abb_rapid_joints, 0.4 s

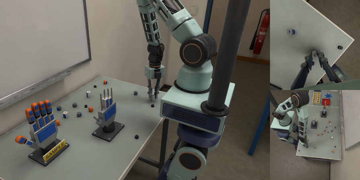R joints 10 44 -30 135 76 21 -68, 284 -198 42, -1 0 -100, -63 -77 0, 21. Torso joints 435. Base. Camera -124 759 644, 42 -77 -48, -87 -49 1
MoveAbsJ [9.7,44.3,-29.8,135.0,76.4,20.8,-68.3], vmax, fine, tool0;
g_MoveTo 21.2;
Set_torso [434.8];
Set_base [0.0,0.0,0.0];

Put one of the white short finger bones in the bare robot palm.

MoveAbsJ [-10.7,35.6,-42.4,139.3,62.2,26.4,-35.9], vmax, fine, tool0;
g_MoveTo 0.4;
Set_base [-0.1,0.1,0.0];
